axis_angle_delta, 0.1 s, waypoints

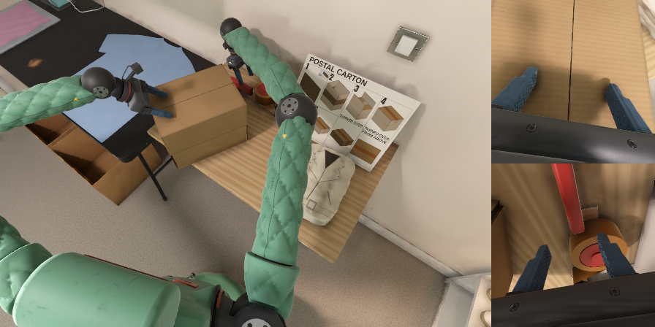R 1003 -127 898, -16 -26 -95, 85 -53 0, 60. L 698 120 1039, 30 -65 -70, -91 -42 0, 89. Camera 118 -226 1703, 48 6 -87, 9 -100 -2

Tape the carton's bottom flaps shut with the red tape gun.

right position: 0.8 -0.6 -6.1; rotation: 0.91 -0.39 -0.15 0.1; gripper: 5.3
left position: 0.1 -0.1 -0.5; rotation: 0.48 0.48 0.74 0.8
